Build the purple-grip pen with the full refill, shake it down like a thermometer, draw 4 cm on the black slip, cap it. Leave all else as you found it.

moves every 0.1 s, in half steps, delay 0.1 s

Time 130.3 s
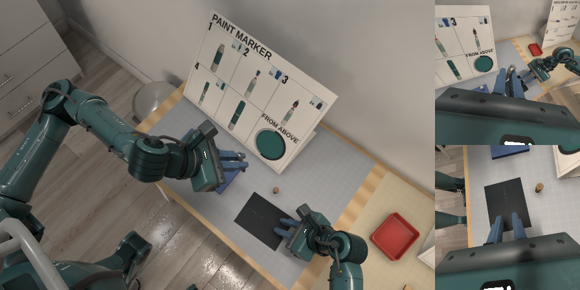C566 R540708288454582534560500580020e549663196 L513639312582552522525501403010e415640345

L501564501496500510500
L504350501508500469500e493444499
L499452496503500494500
Re500500500 L500658497492500534500e508556500
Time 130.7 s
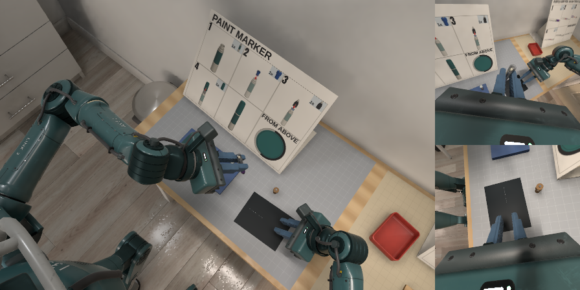C566 R540708288454582534560500580020e549663196 L513639312582552522525501403010e416640345

L506566506496500510500
L504334504510500465500e490440499
Re501492499 L499300499511500460500
L499420499506500483500
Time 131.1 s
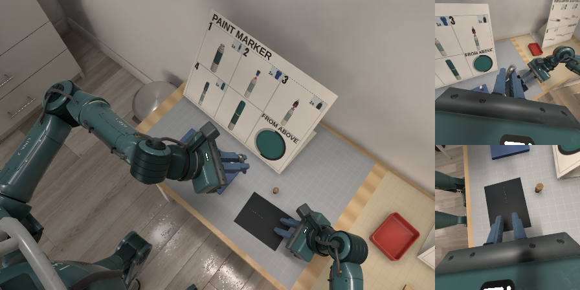C566 R540708288454582534560500580020e549663196 L513636312584550522525501403010e415637345

L503492503
hold
hold
hold
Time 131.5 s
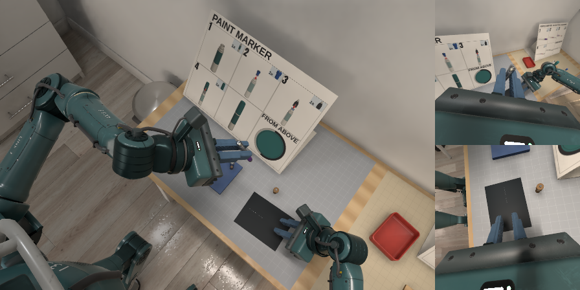C566 R540708288454582534560500580020e549662196 L513633312585547523525501403010e415636345

L503656500490500533500
L503758497484500552500e514594503
L504580501494500514500
L500340506508500469500
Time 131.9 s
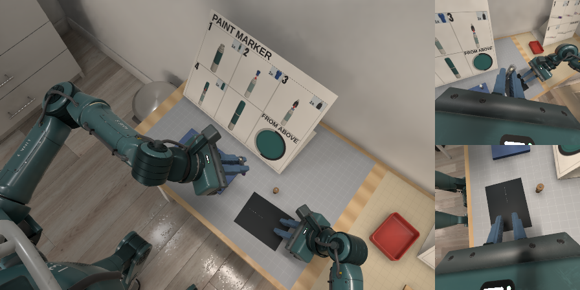C566 R540709288454582534560501580020e549662196 L514664312573566519525500403010e416647345

L494438500503500492500e497474500
L496650499490500533500
L499556504496500510500e493520504
L492350506510500470500
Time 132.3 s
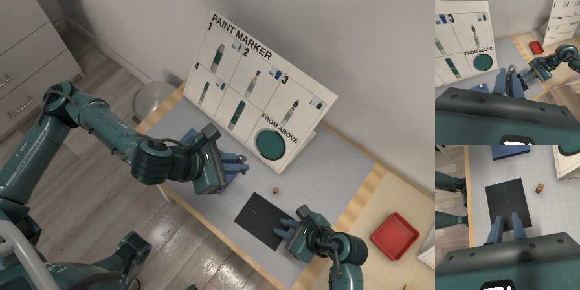C566 R540709288454582534560501580020e549663196 L514663313573566519525500403010e416647346

L487444496504500493500
L493650493490500533500e507550501
L501558496496500510500
L499344496508500469500
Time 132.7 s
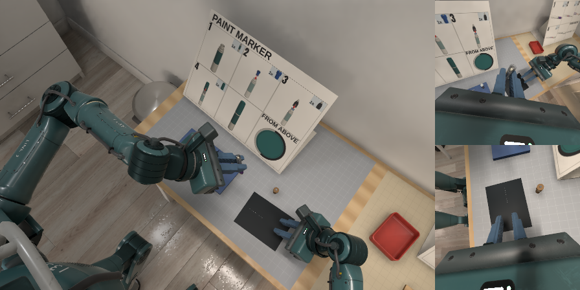C566 R540708288454582534560501580020e549662196 L513662312573566519525500403010e415646346

L493446493504500493500e497476500
L496660496490500533500
L503566500496500510500e501522501
L501354496508502469500
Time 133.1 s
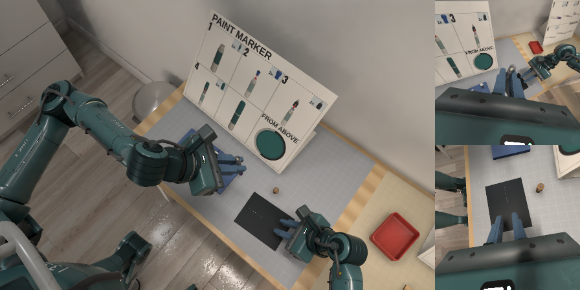C566 R540709288454582534560501580020e549663196 L512663312573565519525500403010e415647346

L493446493504500493500
L493660499490500535500e504556501
L503554503496500510500
L503346500508500469500
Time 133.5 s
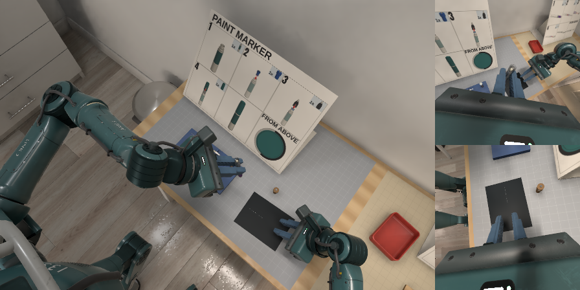C566 R540709288454582534560501580020e549663196 L512663311573566519525500403010e415646346

L497446497503500492500e497476500
L497660503490500533500
L504564510496500510500
L503356503510500470500e493446499
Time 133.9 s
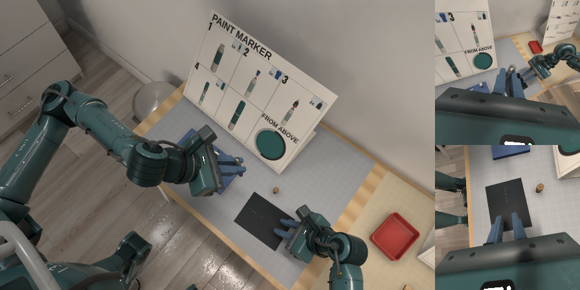C566 R540709288454582534560501580020e549663196 L512663312573566519525500403010e415647346

L493444499504500493500
L492648503490500533500
L503556508496500510500e501520501
L508348503508500469500
